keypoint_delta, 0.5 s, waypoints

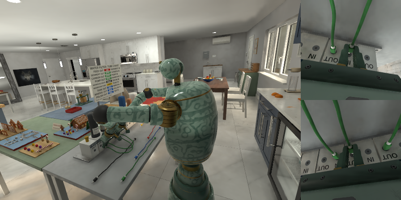R -332 586 1047, -45 87 21, -42 0 -91, 13. L -391 585 919, -46 86 21, -42 0 -91, 13. Base. Camera 654, -2 27 96, 100 8 0

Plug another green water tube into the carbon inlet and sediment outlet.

R496500503492500488503500511 L494498502506500512496500489 B500500500
